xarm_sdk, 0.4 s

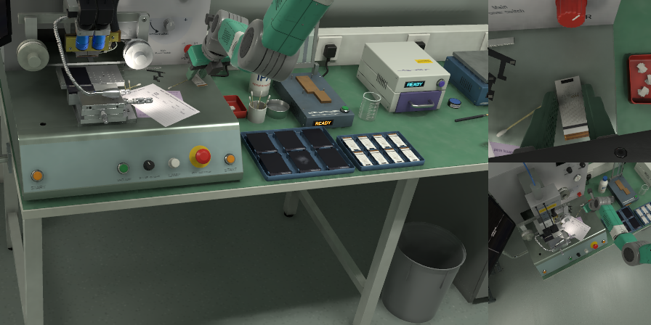R 555 56 20, 54 11 -84, 20 -98 0, 28. Camera -1091 652 951, 75 -35 -56, -33 -93 14
arm.set_servo_cartesian([555.3, 56.0, 19.8, 180.0, -33.3, 11.7])
arm.set_gripper_position(213)

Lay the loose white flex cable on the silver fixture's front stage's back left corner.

arm.set_servo_cartesian([517.2, 81.1, 72.1, 180.5, -33.2, 13.1])
arm.set_gripper_position(200)
